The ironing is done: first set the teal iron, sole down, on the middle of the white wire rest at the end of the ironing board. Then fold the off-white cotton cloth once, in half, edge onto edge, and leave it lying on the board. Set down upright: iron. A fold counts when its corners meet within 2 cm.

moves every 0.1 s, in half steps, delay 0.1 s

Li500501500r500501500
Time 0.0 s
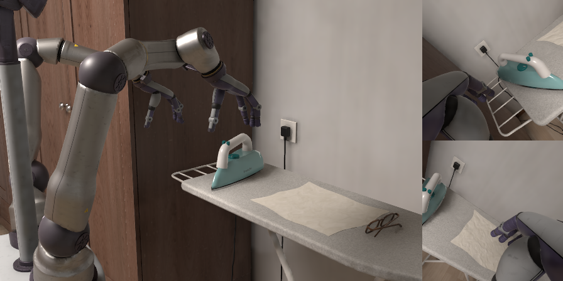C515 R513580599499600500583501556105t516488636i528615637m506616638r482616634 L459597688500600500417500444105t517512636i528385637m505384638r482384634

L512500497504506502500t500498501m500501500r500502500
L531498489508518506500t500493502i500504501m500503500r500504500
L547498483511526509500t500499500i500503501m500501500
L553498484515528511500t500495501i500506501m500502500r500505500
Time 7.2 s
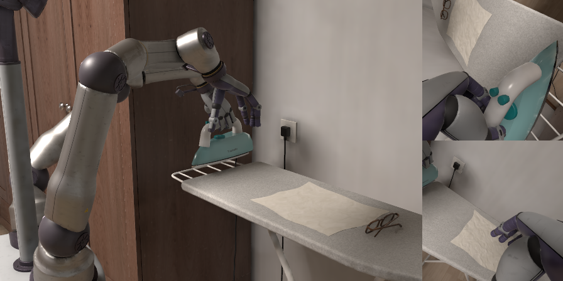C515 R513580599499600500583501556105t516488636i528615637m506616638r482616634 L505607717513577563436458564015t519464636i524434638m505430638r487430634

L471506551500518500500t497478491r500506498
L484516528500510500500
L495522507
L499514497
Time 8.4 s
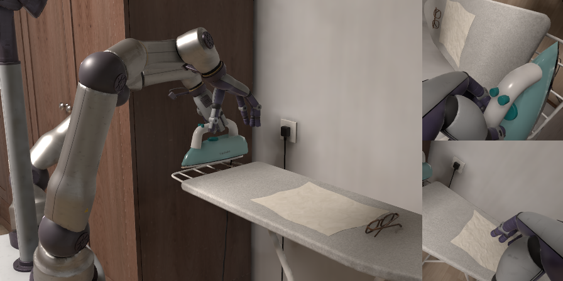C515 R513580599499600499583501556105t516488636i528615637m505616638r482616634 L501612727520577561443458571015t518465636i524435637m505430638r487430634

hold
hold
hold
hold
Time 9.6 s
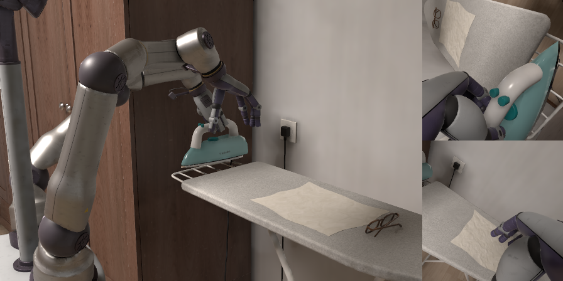C515 R513580599499600500583501556105t516488636i528615637m505616638r482616634 L501612727520577561443458571015t518465636i524435637m505430638r487430634

hold
L499506497500502500500
L498522499499508502500
L500532500501510503500
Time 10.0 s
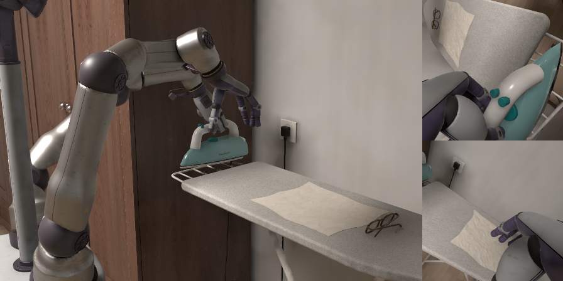C515 R513580599499600500583501556105t516488636i528615637m506616638r482616634 L501615727521577561445458572015t517465636i524435638m505430638r487430634

L500528500501508503500
L499520497499506502500
L499514497
L499510497
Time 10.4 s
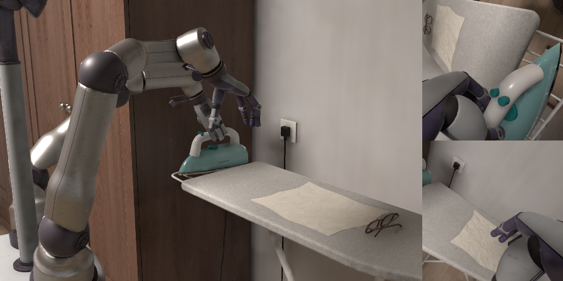C515 R513580599499600500583501556105t516488636i528615637m506616638r482616634 L501621727522577560449457574015t517465636i524435638m506430638r487430634

L499508497
L499504497
L499500497
hold
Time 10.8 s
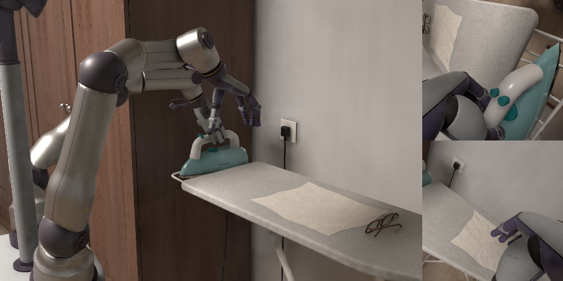C515 R513580599499600500583501556105t516488636i528615637m506616638r482616634 L501623727522577560449457574015t517465636i524435638m506431638r487430634

hold
hold
hold
hold
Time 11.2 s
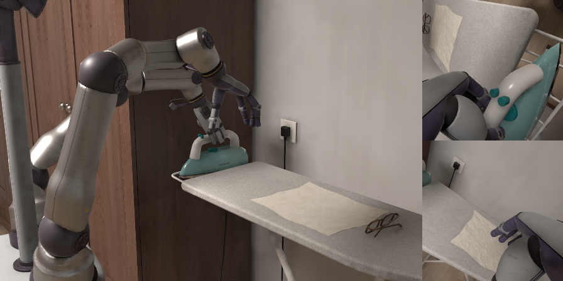C515 R513580599499600500583501556105t516488636i528615637m506616638r482616634 L501623727522577560449457574015t517465636i524435638m505431638r487431634

hold
L499502497502502501500
L499506497502504501500
L499510497
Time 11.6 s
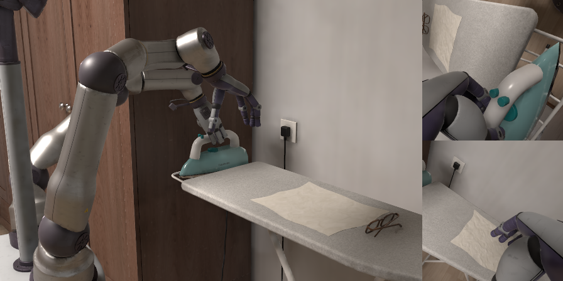C515 R513580599499600500583501556105t516488636i528615637m506616638r482616634 L501623727523576561450456574015t517466636i524436638m506432638r487431634

L498494499500500500500
L501490498i499511495m500506497
L501490498500500500500
hold
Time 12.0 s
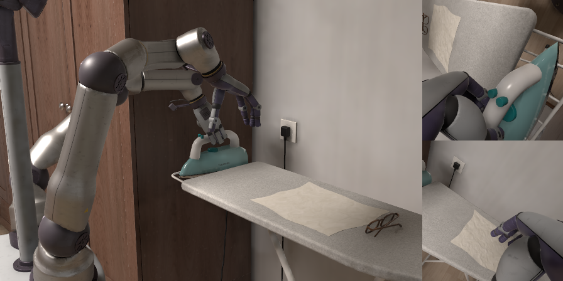C515 R513580599499600500583501556105t516488636i528615637m506616638r482616634 L501623727523576561450456574014t516465636i524437637m506432637r487431634

hold
hold
L500496500500502500500
L499504502t498483495i499509497m500506498r500504499
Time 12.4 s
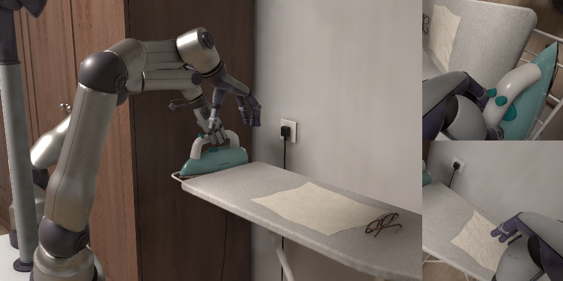C515 R513580599499600500583501556105t516488636i528615637m505616638r482616634 L501623727523576561450456574014t516465636i524437637m505432637r487431634

L500504500t499494498i500503499m500502499r500501500
Lt500501500i500499500m500499500r500499500
Lt500501500i500498500m500498500r500498500
L500504500499500502500t499501500i500498500m500498500r500498500
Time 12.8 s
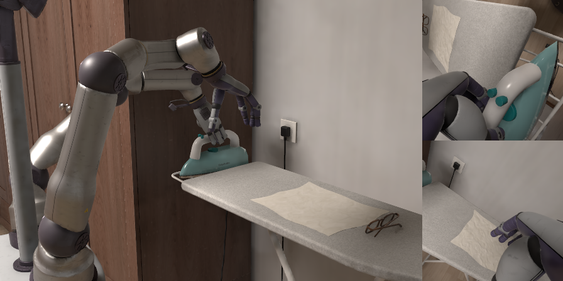C515 R513580599499600500583501556105t516488636i528615637m506616638r482616634 L501623727524576561450456575017t517467636i524435637m506430638r486429634

Lt499502500i500498500m500498500r500498500
Lt499506500i501493500m500495500r499495500
Lt500513500i501487500m500489500r499490500
Li501486500m500489500r499490500
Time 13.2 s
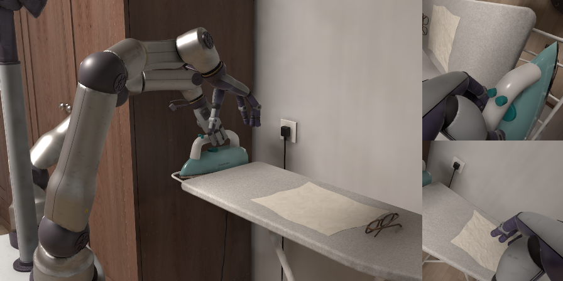C515 R513580599499600500583501556105t516488636i528615637m506616638r482616634 L501624727523576560450456575031t516473636i524427637m506424638r486423634

Lr499493500
Li500495500
hold
Li500499501
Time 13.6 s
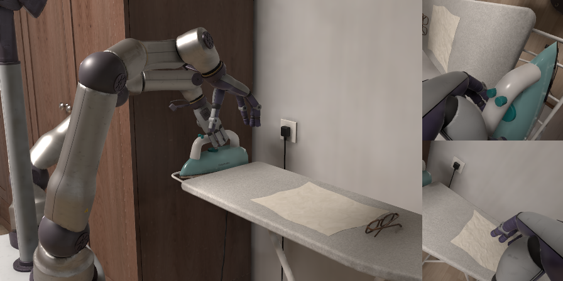C515 R513580599499600500583501556105t516488636i528615637m506616638r482616634 L501624727523576560450456575047t516480636i525417637m506417638r485416634

hold
hold
L500500500
Li500499500
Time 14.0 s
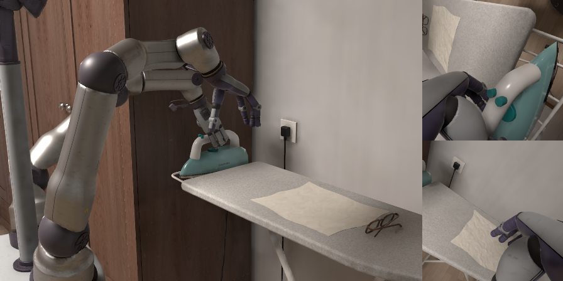C515 R513580599499600500583501556105t516488636i528615637m506616638r482616634 L501624727523576560450456575047t516481636i525417638m505417638r485416634

L500502500
hold
hold
R504502500 L495484487t501502501i500496500m500497500r500497500
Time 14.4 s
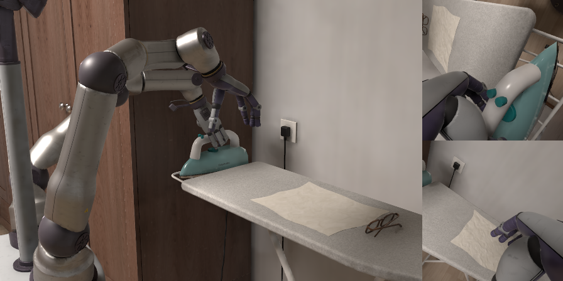C515 R513580599499600500583501556105t516488636i528615637m505616638r482616634 L501624727523576560450456575047t516481636i525417638m506417638r485416634

R509506500 L490466472500498500500t501503501i500495500
R512508498501500498500 L489450465t500505500i501495500m500495500r500495500
R515512500m500499500 L492446459500496500500t500502500i500498500m500498500r500498500
R533522499501500498500 L505454454495488496500t500505500i500496500m500496500r500496500
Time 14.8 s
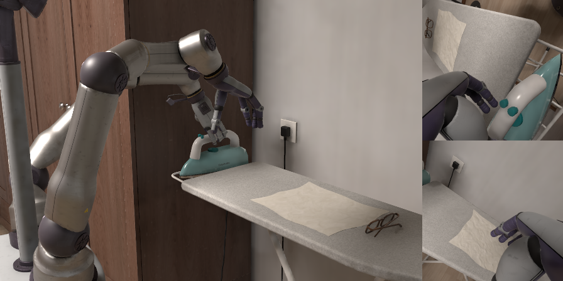C515 R516582599500600500583500556105t516488636i528615637m505616638r482616634 L499615720522576561449456574056t516485637i526412638m505412638r485412634

R553536499503500497500m500500499r500499500 L522468449490480493500t500502500i500498500m500498500r500498500
R564544497504498495500t500504501i500497501m500499500 L536482448486474492500t500504500i500496500m500496500r500496500
R570548495502498494500t500502500i500498500r500498500 L542488448485470489500t500502500i500498500
R571548498502500494500t500504501i500497501m500497501r500499500 L545498452482470490500t500504500i500497500m500496500r500496500
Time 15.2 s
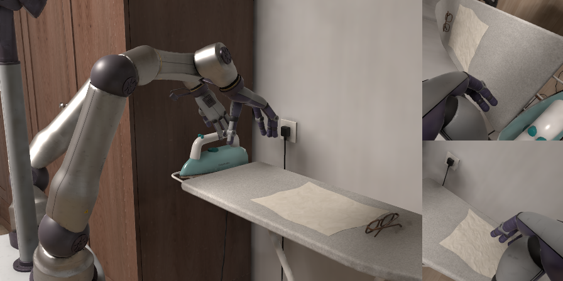C515 R529591598502600502582497557105t517491636i528613638m505614638r483614634 L505610708516581557433466566064t516489637i526408638m506408638r485408634

R571548496504500495500t500499500i500499500m500498500r500499500 L548500451483470488500m500498500
R573550497504500495500t500499500m500499500 L547504453485468489500t500503500i500497500m500497500r500497500
R571546498502500494500t500499500r500499500 L546502455485468489500t500502500
R569546497502498494500t500501500r500499500 L545504456483470488500t500502500i500498500m500497500r500498500
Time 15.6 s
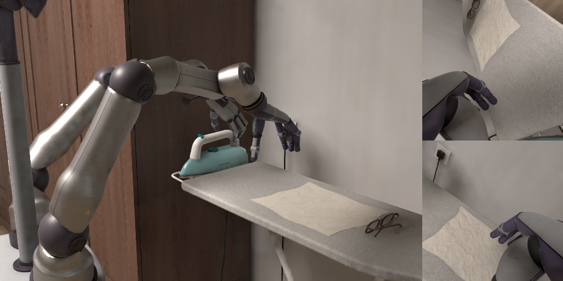C515 R544602598505600504582493557105t517490636i528612638m506613638r483613634 L515610698509586550417479552070t516492637i526405638m505405638r484405634

R570546495503498493500i500499500m500499500r500498500 L546504455483470488500t500503500i500498500r500498500
R567546496502500494500r500499500 L546506455483470488500i500498500m500498500r500498500
R564542497504500495500t500502501r500499500 L545508456485470489500t500503500i500497500m500498500r500497500
R560538498504500495500t500503501m500499500 L542510459486470487500m500498500
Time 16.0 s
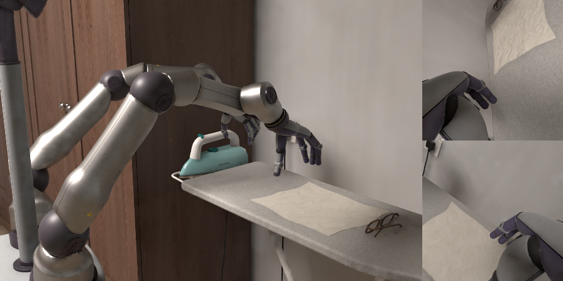C515 R557611597508599506581490557104t517491636i528611638m505612638r483612634 L524612689506591541407491535075t516494637i527403638m506403638r484402634

R558538497502500494500t500500501i500499500m500498500r500499500 L542512457484470487500t500503500i500497500m500497500r500497500
R557536499t500499500m500499500r500499500 L543514456484470487500
R556534496502500496500t500505501i500496501m500497500r500499500 L543516456484470487500t500503500i500498500m500497500r500498500
R551530498502500494500t500501500i500501500m500499500r500499500 L540520458484470487500
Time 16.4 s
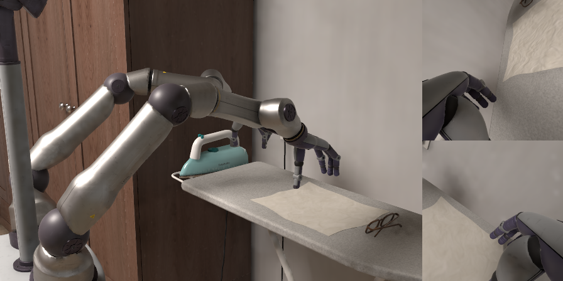C515 R570619597511599508581487557101t517492637i528610638m505610638r483611634 L533614679506594532401502513081t516497637i527400638m506400638r484399634

R549530497502500494500t500502500i500499500m500499500r500499500 L541522457484470487500t500502500i500498500m500498500r500498500
R546528498503500497500t500497499i500501499 L541524457484468487500i500498500
R545526498503498497500t500498500m500499500r500499500 L542528459485468485500t500502500i500497500m500498500r500497500
R540520498502498496500t500504501i500497500m500497500 L539530460485470485500
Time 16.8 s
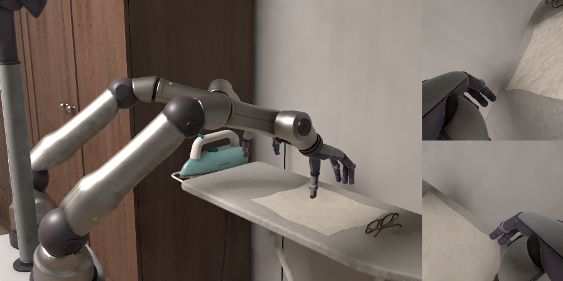C515 R581625597513599510580483557098t517494637i528609638m505609638r483610634 L542619670509597522401512489085t516500637i527398638m505397638r484397634

R538518497502500496500t500501500i500499500m500499500r500499500 L537534459485470485500t500503500i500497500m500497500r500497500
R535518500t500504501i500498501m500499500 L539534460485470485500
R535518500502500496500t500498499i500501500m500501500r500499500 L540536458485470485500t500502500i500498500m500497500r500498500
R534520497t499500500i500499500m500499500 L539538460484470487500
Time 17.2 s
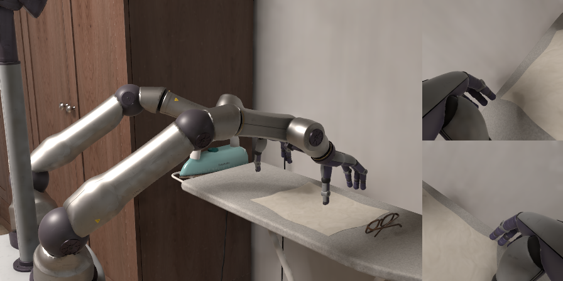C515 R589629596515598511580481558094t517496638i528607639m505607638r483609634 L551627660516598514408520465092t516503637i527395638m506394638r483394634

R536522498502500496500t500504501i500496500m500498500r500499500 L539538460483472488500t500502500i500498500m500498500r500498500
R533526499t500499500i500501500m500499500 L537538464486476492500
R529526498t500502500i500500501 L534538467488480497500
R525530498t500497499i500502500m500502500 L528536475490488502500
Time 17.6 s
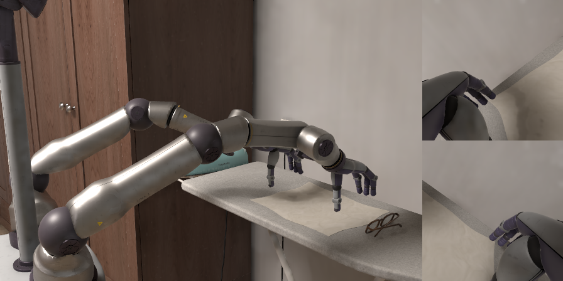C515 R596634596517598512579479558093t516497638i528607639m505606638r483608634 L559635652521598507419521445096t516505637i528392638m505392638r483392634

R519530502m500501500 L523532482492496508500
R510520502t500502501i500498500m500499500 L514520489495500507500
R503506499t500507501i500495500m500497500
Rt500507501
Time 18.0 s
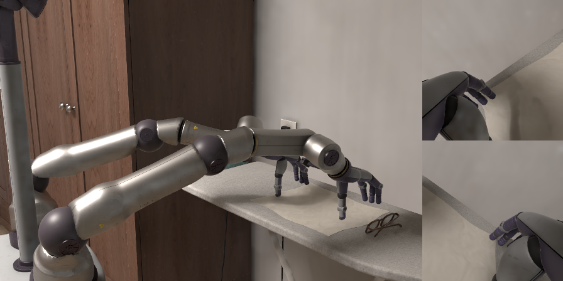C515 R599639596517598512579479558093t516497638i527606639m505607638r483608634 L563641648517599502420515442096t516505637i528392638m505392638r483392634

Rt500505501 L500500500
Rt500493498i500505499m500503500
R500502500t500493498 L500502500
hold
